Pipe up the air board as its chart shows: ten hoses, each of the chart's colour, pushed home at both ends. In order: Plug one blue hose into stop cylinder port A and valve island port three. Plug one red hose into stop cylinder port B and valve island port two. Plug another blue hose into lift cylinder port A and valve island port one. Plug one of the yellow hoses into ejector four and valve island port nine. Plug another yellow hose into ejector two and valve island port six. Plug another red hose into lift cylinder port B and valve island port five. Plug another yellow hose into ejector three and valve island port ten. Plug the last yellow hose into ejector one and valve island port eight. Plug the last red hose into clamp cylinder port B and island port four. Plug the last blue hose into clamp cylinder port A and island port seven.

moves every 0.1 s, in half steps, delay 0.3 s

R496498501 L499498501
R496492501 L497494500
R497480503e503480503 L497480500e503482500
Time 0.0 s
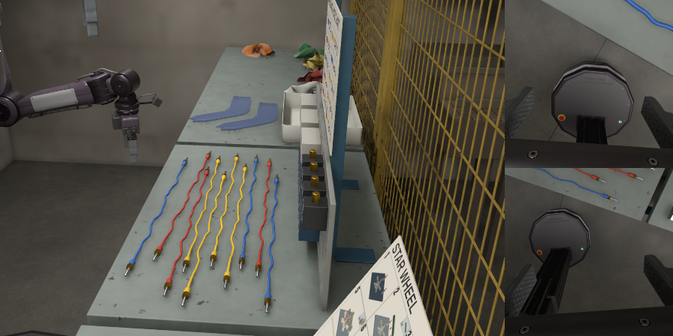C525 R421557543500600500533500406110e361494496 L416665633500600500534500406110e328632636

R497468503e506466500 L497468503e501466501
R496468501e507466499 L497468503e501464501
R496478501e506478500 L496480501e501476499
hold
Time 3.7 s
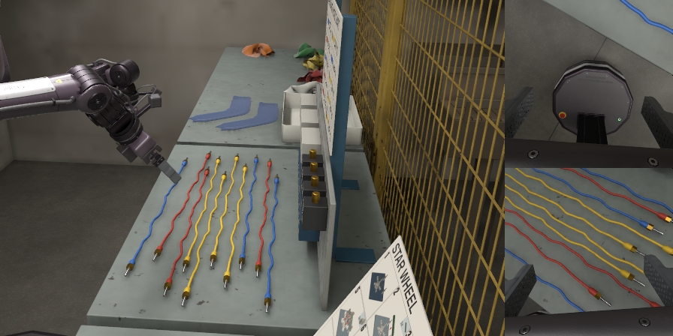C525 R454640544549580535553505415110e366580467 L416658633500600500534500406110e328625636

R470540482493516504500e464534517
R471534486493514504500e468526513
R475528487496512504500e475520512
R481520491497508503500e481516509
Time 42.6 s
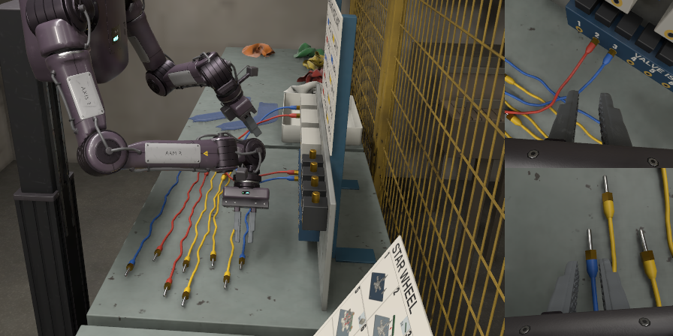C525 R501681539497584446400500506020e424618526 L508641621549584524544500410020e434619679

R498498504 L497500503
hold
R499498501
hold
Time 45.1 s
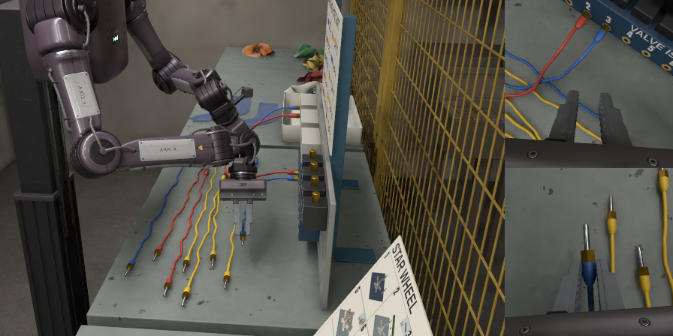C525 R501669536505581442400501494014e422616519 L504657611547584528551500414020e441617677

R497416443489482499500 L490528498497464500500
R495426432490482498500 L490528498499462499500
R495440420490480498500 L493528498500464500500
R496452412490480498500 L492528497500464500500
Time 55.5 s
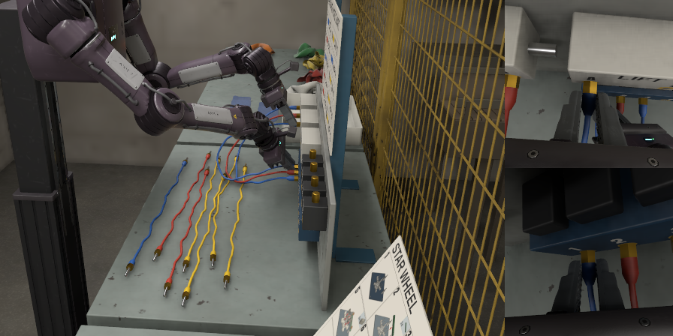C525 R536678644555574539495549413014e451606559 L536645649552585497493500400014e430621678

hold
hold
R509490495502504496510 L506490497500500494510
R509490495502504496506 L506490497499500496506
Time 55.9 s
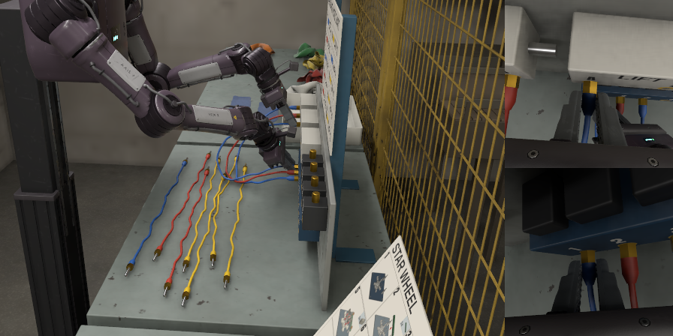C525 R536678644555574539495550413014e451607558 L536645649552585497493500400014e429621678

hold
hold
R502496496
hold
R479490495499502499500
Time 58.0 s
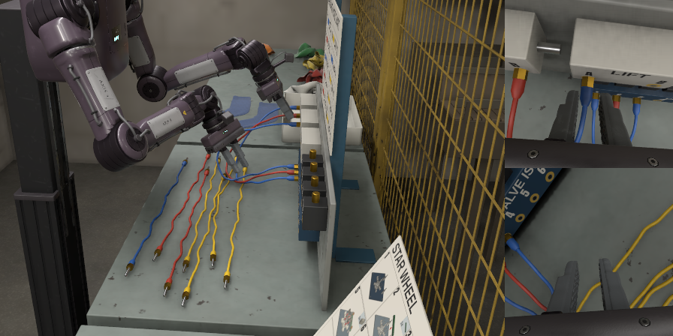C525 R496663600547587482426527438020e431616527 L531636648555584501502500400020e425623673

R479510406491536511500e466504480 L451516450500462500500
R479512406490536509500e471500480 L454526447500468500500
R479512406490536509500 L453530443500480500500e523494495
R479516408490536509500 L456528445499490501500e515500487
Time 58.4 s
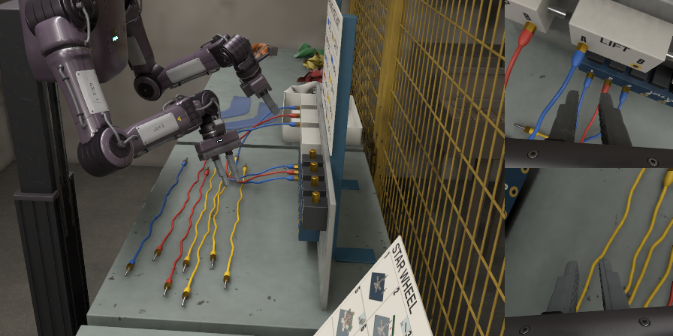C525 R491664578532588465410516459020e424616521 L519633638552584517531500405020e428621680

R477522413490536509500 L463524453499496501500
R479532417490534509500 L475516469
R479542427492532510500 L489506488500500500500
R484546444494526508500
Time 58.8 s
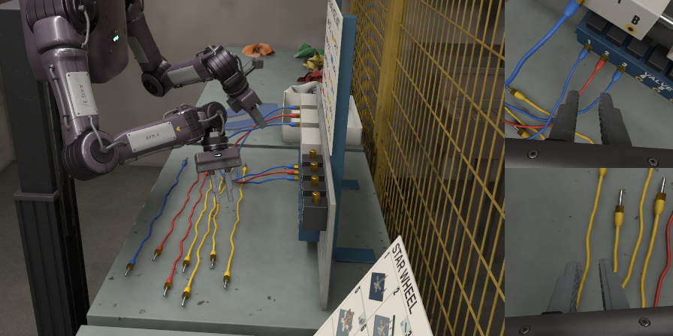C525 R487668557513587452401507484020e419616517 L510640626549584524544500410020e432620680

R490546468496514504500 L499500501
R495534488
R496516498
hold
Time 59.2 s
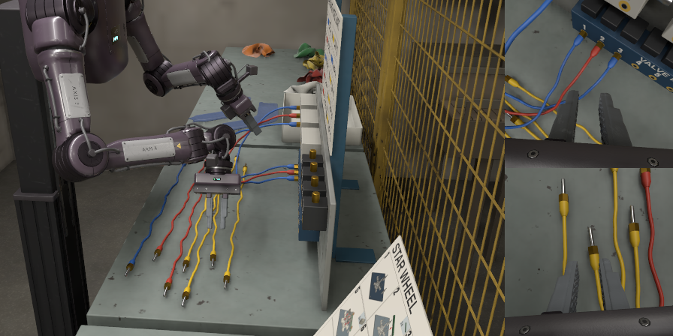C525 R484677543496584446400500506020e416617517 L508641623549584524544500410020e432620680

hold
hold
hold
hold
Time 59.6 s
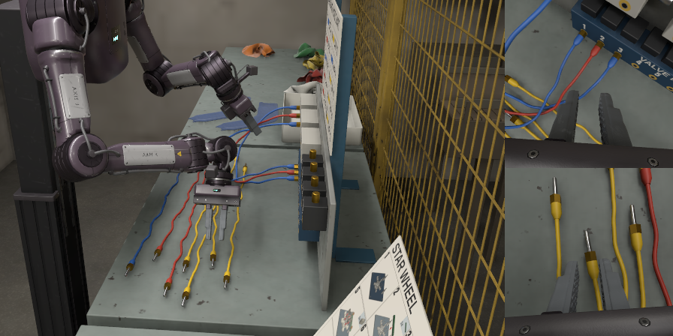C525 R483681542496584446400500507020e415617518 L508642624549584524544500410020e432620680

R500498503 L500498503
R500498503500502500500
hold
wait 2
R493518498500488500500
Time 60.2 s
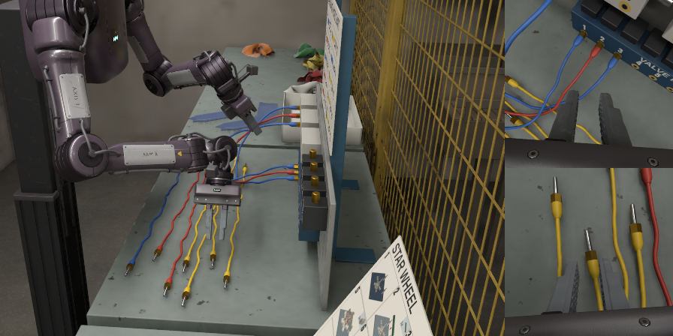C525 R484681542496584446400500507020e416617518 L508642624549584524544500410020e432620680

R489536497500480500500
R490538495500486500500
R497532494
R499526496
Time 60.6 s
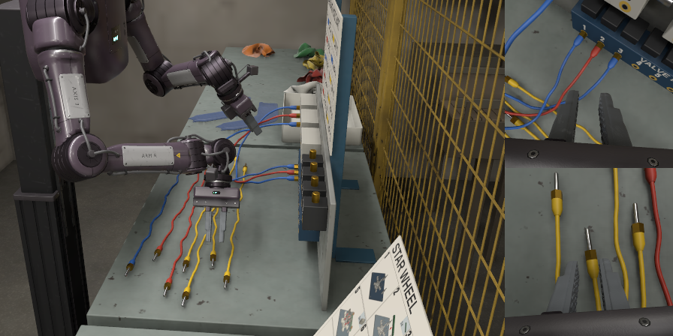C525 R483685542500584446400499500020e414617517 L508642624549584524544500410020e432620680

R497520497
R499510499
hold
R497504500500500500480
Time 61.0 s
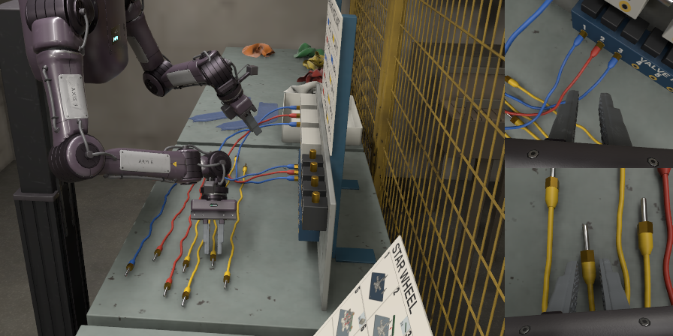C525 R483691540501584446400500498020e414618518 L508642624549584524544500410020e432620680

hold
hold
hold
hold
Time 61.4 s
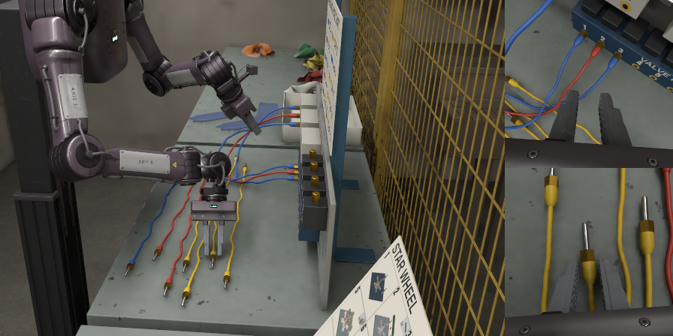C525 R483691540501584446400500498016e414618518 L508642624549584524544500410020e432620680

hold
R496486501 L485506498500498500500
R496456501 L462518491500496500500
R499424501 L451528491500486500500
R497404500497498500500 L456536494500474500500
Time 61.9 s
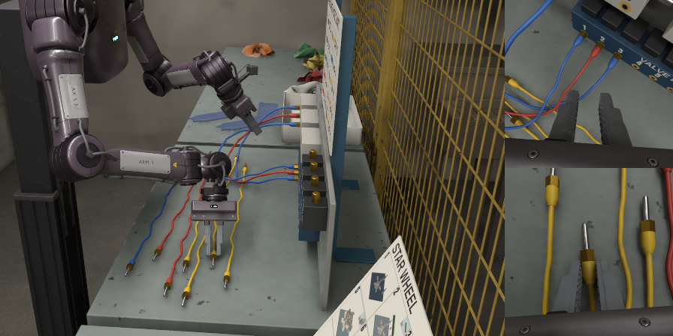C525 R482690541501584446400500497014e414618517 L507642624549584524545500411020e432620680

R499396493494494500500 L466540496500466500500
R501394483492488500500 L470542497500462500500
R500396473490484498500 L473542497500462500500
R499400460489484497500 L473542497500464500500
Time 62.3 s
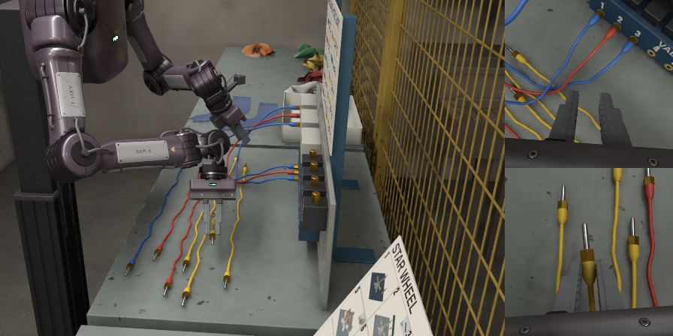C525 R482670540503583445400500495014e414614511 L498650622544584533560500420020e433619681

R500408446487484498500 L473544497500464500500
R498420432489482499500 L475544499500464500500
R497434419489482499500 L476544500499464501500
R497446411487484498500 L477544499497464500500
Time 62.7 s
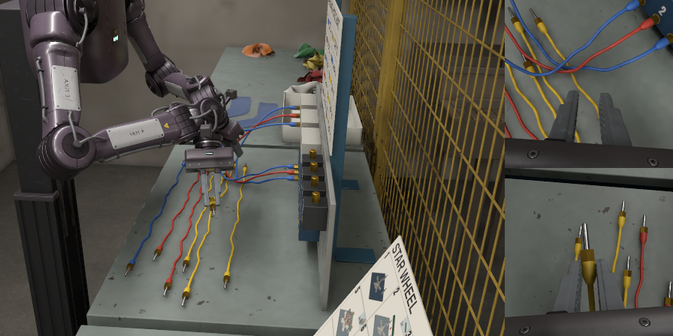C525 R483649531512579440402501482014e413606500 L492660621532584544581500441020e434620677

R497456408489484497500 L477546499499464499500
R499460412489484497500e444454468 L479546500500464500500
R498466426490488498500e453468481 L480546499500470500500
R496474445e465484491 L483546499500484500500
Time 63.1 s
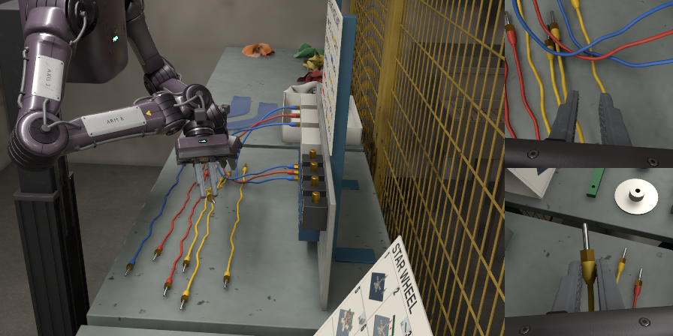C525 R483636511521574436405500469014e402595489 L488670620519584551594500466020e434621671

R497482464e480496499 L487536501
L494516503
hold
R497498503
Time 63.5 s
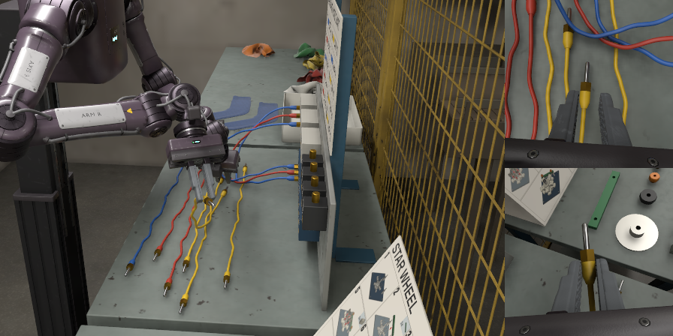C525 R483631498525571435407500464014e393590487 L484680620511584554598500480020e433621668

hold
hold
hold
hold
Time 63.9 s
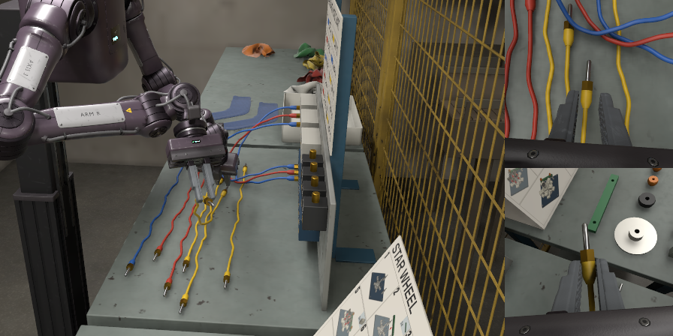C525 R483631498525571434407500464014e393590486 L484680620511584554598500480020e433621668

L500534508
L502562514
L504552513
L501528507499498499500
L500510503
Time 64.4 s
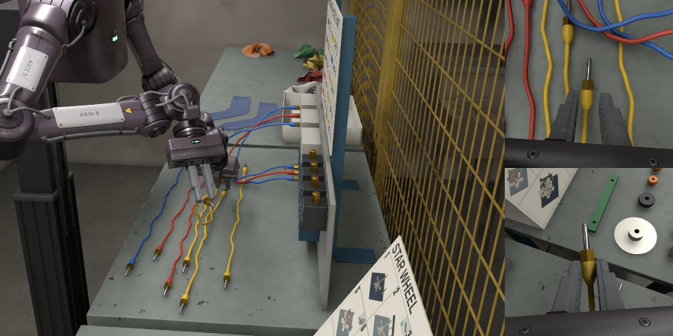C525 R483631498525571434407500464014e393590486 L485688621511584554598500480020e433621667

L499502501
L499502501499500501480
hold
hold
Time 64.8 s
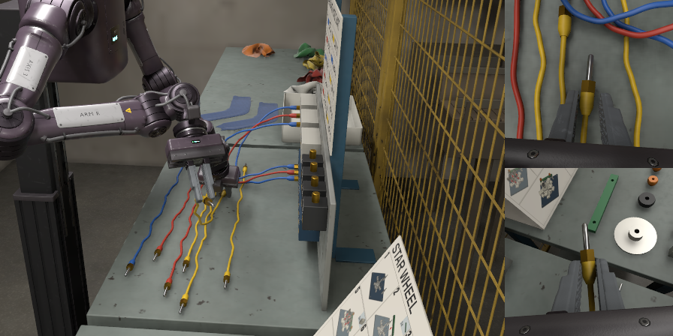C525 R482631498525571434407500464014e393590486 L485691622511584554598500481020e434621667

hold
hold
hold
hold
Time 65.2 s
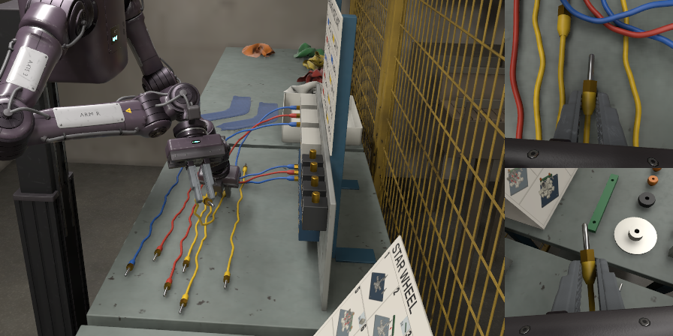C525 R483631498525571434407500464014e393590486 L485691622510584554598500481014e434621667

Re489518512
Re483528520
Re483528520
R503498503e492526521 L496498501499502499500
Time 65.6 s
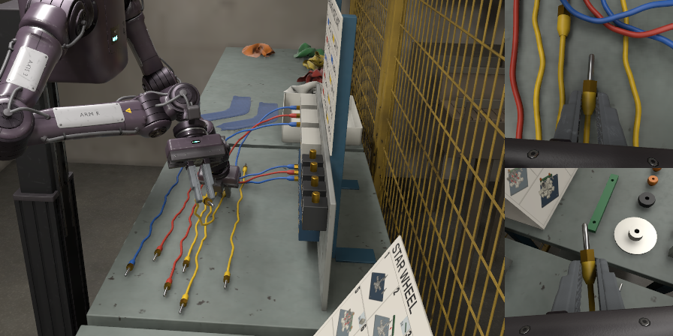C525 R483631498525571434407500464014e392591487 L485691622510584554598500481014e434621667

R527502506e520530519 L497472497499504499500
R555506510 L500442494499508499500
R576516512 L505428490496520498500
R582524512501496499500 L506426486493530495500
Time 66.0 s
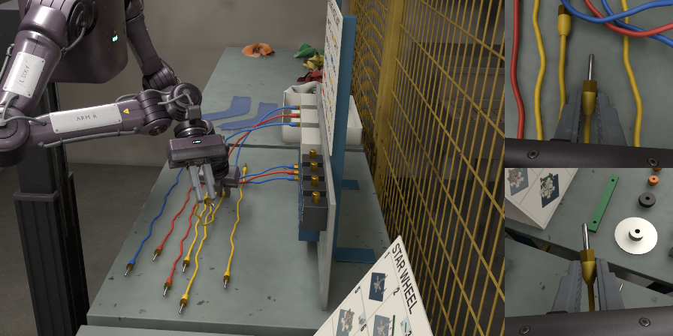C525 R485631498525571434407500464014e392597491 L485689621512584553598499479014e433621668

R562522511503488500500 L509426481495534494500e499498520
R536516510503478503500 L511426476495536494500
R518508508503470503500 L513430469492534494500
R511504506504468504500 L519434461492534494500
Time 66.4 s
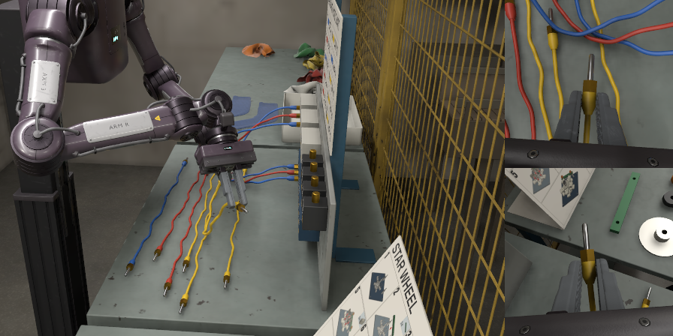C525 R502636500527571435408499461014e405603496 L487673618525586545591495459014e433621673

R508504506504468504500 L525444453492536494500
R510504508504466504500 L531454445492536494500
R511504509504466504500 L536468438493534495500
R510504508504468504500 L540482434492534494500
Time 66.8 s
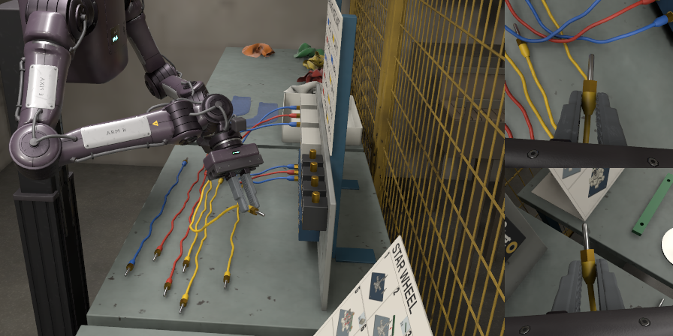C525 R505638501539574445420498440014e400608501 L491658609539586531576488437014e435620674

R508504506503468506500 L539496432492536494500
R507502507503468506500 L539506432492536494500
R507504507504468504500 L539512432492536494500
R507504507504468504500 L537518434492536494500
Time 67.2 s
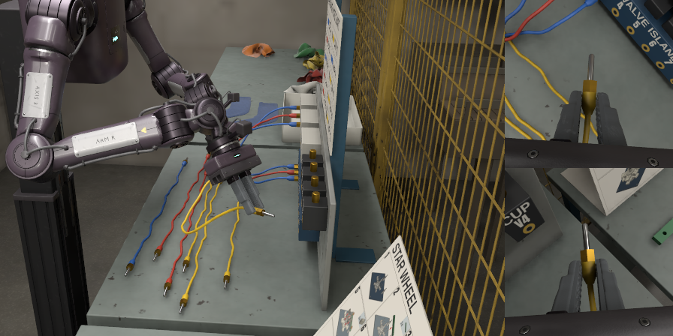C525 R508639502548578459438497421014e394617515 L501654594549586515556482419014e442617669

R508504509504468504500 L534528437490536495500
R505504509504466504500e555516585 L534534439489536494500e547464490
R505504509503466506500e568506578 L531540442489536494500
R505504509503468506500e583498576 L528546448490534495500
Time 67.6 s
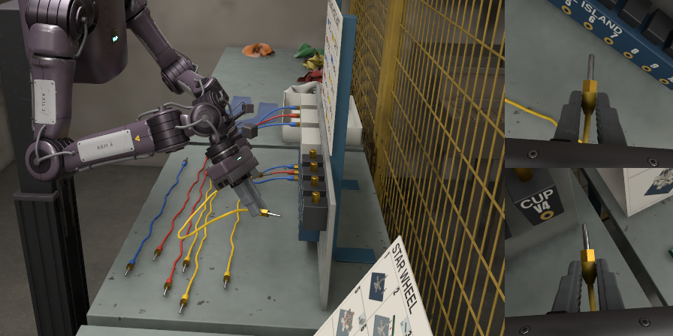C525 R510640504554581475460498408014e399625537 L509659578554584496531475408014e451612665

R505504509504468504500e592488568 L525552453490534495500
R508506509503470506500e587478548 L523554460492534494500
R518514511501482504500e541488501 L517550471494522497500
R524520505e493504460 L511542482496510498500
